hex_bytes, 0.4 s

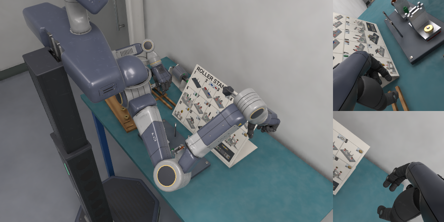R 305 762 651, 0 100 0, 79 0 61, 37, tips 15 21 124, 24 73 125, 6 73 125, -10 41 66, -22 39 60. L -28 1006 1130, 3 100 -3, -59 4 80, 11, tips 15 -28 124, 15 -65 126, 7 -44 74, -10 -40 66, -21 -39 60. Base. Camera 1130, 0 71 70, 100 0 0

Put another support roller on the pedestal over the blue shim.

8008008008008008009CA80080080080080080080080080080080080080080080064FC7584280F80181EE1C800800800800800800800800800800800800800800800800800800
